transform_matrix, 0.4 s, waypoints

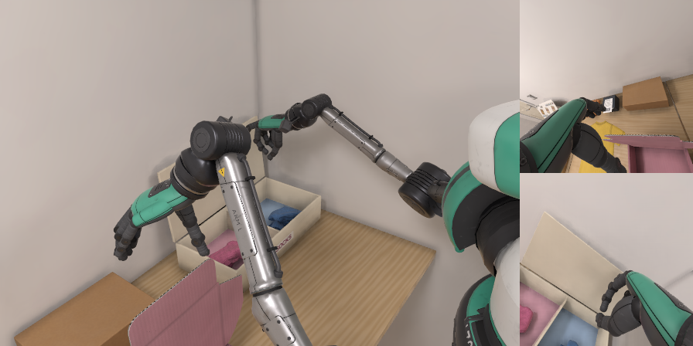R 486 -709 277, 23 -11 -97, 86 -44 25, 40, tips 15 26 124, 20 39 111, 4 124 122, -10 39 105, -22 45 106. L 548 -95 430, 0 0 -100, -100 0 0, 96, tips 15 12 123, 21 -106 124, 4 -106 125, -13 -107 122, -28 -104 102. Base. Camera 300 486 913, 14 -85 -50, -99 -15 -3
right matrix: 0.457 0.860 0.228 0.486 0.889 -0.443 -0.114 -0.709 0.003 0.255 -0.967 0.277; gripper: 0.040; thumb: 0.015 0.026 0.124; index: 0.020 0.039 0.111; middle: 0.004 0.124 0.122; ring: -0.010 0.039 0.105; little: -0.022 0.045 0.106
left matrix: 0.000 -1.000 -0.002 0.548 -1.000 0.000 0.001 -0.095 -0.001 0.002 -1.000 0.430; gripper: 0.096; thumb: 0.015 0.012 0.123; index: 0.021 -0.106 0.124; middle: 0.004 -0.106 0.125; ring: -0.013 -0.107 0.122; little: -0.028 -0.104 0.102
base: 0.000 0.000 0.000

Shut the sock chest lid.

right matrix: 0.457 0.860 0.228 0.507 0.889 -0.443 -0.114 -0.703 0.002 0.255 -0.967 0.286; gripper: 0.037; index: 0.019 0.032 0.101; middle: 0.004 0.123 0.121; ring: -0.008 0.026 0.087; little: -0.018 0.035 0.098
